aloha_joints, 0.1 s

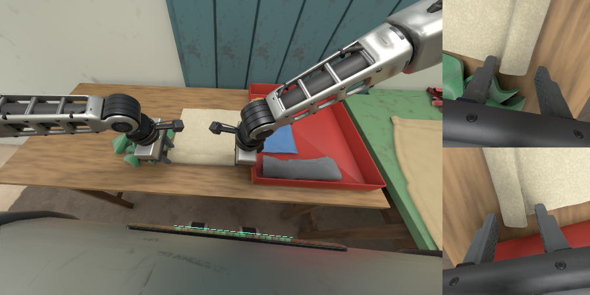R joints 106 13 -129 119 75 -48 17, 341 -28 849, 14 11 -98, 99 3 14, 44. L joints 75 63 -99 131 64 -69 -16, 334 200 849, 14 -10 -98, -99 -4 -14, 47. Torso joints 411. Base. Head 5 58. Camera 109 6 1270, 53 5 -85, 9 -100 0
[1.311, 1.106, -1.736, 2.293, 1.109, -1.212, -0.274, 0.43, 1.848, 0.233, -2.252, 2.074, 1.316, -0.840, 0.293, 0.40, 0.411, 0.000, 0.000, 0.000, 0.088, 1.011]

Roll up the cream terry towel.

[1.311, 1.106, -1.735, 2.292, 1.111, -1.214, -0.276, 0.39, 1.849, 0.233, -2.250, 2.074, 1.317, -0.841, 0.292, 0.40, 0.411, 0.000, 0.000, 0.000, 0.088, 1.011]
